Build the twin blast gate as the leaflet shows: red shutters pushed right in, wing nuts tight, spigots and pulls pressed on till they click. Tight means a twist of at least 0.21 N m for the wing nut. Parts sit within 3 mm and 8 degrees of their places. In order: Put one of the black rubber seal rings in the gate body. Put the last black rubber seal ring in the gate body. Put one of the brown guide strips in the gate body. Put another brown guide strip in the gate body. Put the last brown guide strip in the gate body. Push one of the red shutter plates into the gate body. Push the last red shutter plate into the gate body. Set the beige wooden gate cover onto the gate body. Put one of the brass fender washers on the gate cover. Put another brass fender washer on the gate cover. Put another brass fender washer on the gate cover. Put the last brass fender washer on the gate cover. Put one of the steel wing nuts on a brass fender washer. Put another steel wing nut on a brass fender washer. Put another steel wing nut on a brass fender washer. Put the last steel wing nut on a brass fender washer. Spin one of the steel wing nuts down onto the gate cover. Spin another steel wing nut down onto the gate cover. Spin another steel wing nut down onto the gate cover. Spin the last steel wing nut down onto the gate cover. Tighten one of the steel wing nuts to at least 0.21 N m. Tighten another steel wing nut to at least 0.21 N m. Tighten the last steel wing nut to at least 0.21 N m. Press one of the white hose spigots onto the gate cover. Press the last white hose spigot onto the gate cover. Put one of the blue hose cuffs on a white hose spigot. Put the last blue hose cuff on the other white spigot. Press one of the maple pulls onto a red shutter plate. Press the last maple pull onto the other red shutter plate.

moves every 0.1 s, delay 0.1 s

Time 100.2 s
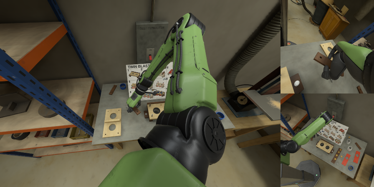C551 R488646332498600500422498437014t517526607i517566608m507544563r490542557e541535348 E451552

R501502514500510501500
R501501510500508500500
R501501505
hold
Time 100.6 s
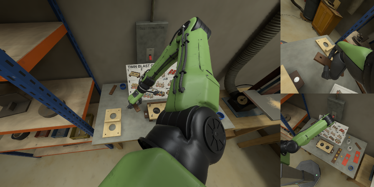C551 R489647337497600500414498448014t517526607i517566608m507544563r490542557e547537347 E451552

hold
hold
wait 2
B500500492
B500500478
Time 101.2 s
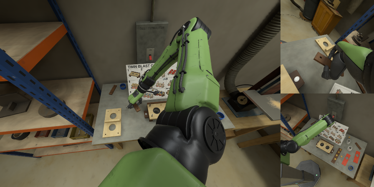C551 R489647337497600500414498448014t517526607i517566608m507544563r490542557e547538347 E451552

B500500461
B500500447
B500500436
R501500500 B500500430
